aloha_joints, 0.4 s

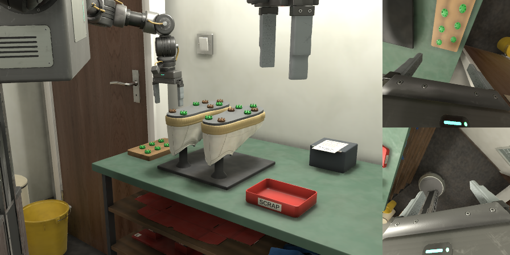R joints -26 141 16 119 -49 29 150, 437 -408 440, 0 0 -100, 0 -100 0, 110. L joints 30 80 -42 86 -76 -7 -47, 367 641 177, 3 -1 -100, -68 73 -2, 110. Torso joints 910. Camera 245 -949 508, 13 96 -26, 99 -13 -2
[0.522, 1.403, -0.726, 1.495, -1.335, -0.124, -0.815, 1.00, -0.451, 2.465, 0.285, 2.075, -0.864, 0.512, 2.611, 1.00, 0.910]

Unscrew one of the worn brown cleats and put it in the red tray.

[0.548, 1.349, -0.750, 1.462, -1.357, -0.163, -0.999, 1.00, -0.450, 2.465, 0.285, 2.075, -0.864, 0.512, 2.611, 1.00, 0.910]
